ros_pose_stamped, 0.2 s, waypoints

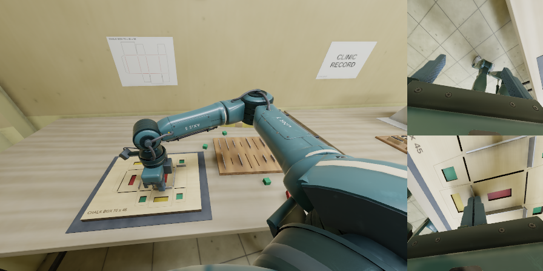R 406 -90 34, 0 0 -100, 87 -50 0, 1. L 360 369 127, 0 0 -100, 30 -95 0, 110. Base. Head -34 35. Camera 102 -50 426, 68 -46 -57, -56 -83 0
right_pose: {position: {x: 0.4058, y: -0.0900, z: 0.0338}, orientation: {x: 0.865, y: 0.502, z: 0.002, w: 0.001}}
right_gripper: {position: 0.0010}
left_pose: {position: {x: 0.3602, y: 0.3693, z: 0.1270}, orientation: {x: -0.989, y: -0.150, z: -0.002, w: 0.001}}
left_gripper: {position: 0.1100}
base: {forward: 0.0000, left: 0.0000, turn_left: 0.000}
head: {pan: -0.598, tilt: 0.603}

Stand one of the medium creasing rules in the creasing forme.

right_pose: {position: {x: 0.4057, y: -0.0899, z: 0.0338}, orientation: {x: 0.865, y: 0.502, z: 0.002, w: 0.000}}
right_gripper: {position: 0.0160}
left_pose: {position: {x: 0.3602, y: 0.3693, z: 0.1271}, orientation: {x: -0.989, y: -0.150, z: -0.002, w: 0.001}}
base: {forward: -0.0001, left: -0.0001, turn_left: 0.000}
